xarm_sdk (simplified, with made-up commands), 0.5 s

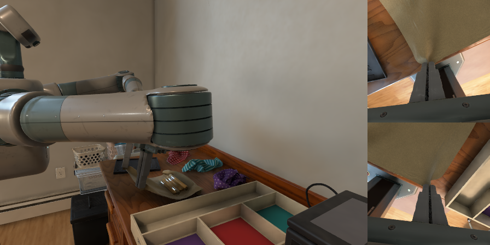R 381 -257 99, -21 -1 -98, 27 -96 -5, 2. L 386 -71 100, -22 0 -97, -35 -93 8, 2. Base. Camera 158 -876 423, 52 84 -18, 85 -52 2
right.set_servo_cartesian([380.9, -257.2, 98.9, -176.9, 12.0, 16.2])
right.set_gripper_position(13)
left.set_servo_cartesian([386.2, -70.8, 100.4, 175.5, 12.1, -21.4])
left.set_gripper_position(15)
base.move(0.0, 0.0, 0.0)

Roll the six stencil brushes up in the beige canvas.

right.set_servo_cartesian([351.1, -256.1, 34.4, -179.8, 13.8, 2.8])
right.set_gripper_position(21)
left.set_servo_cartesian([357.8, -69.0, 34.9, 178.0, 14.2, -7.5])
left.set_gripper_position(27)
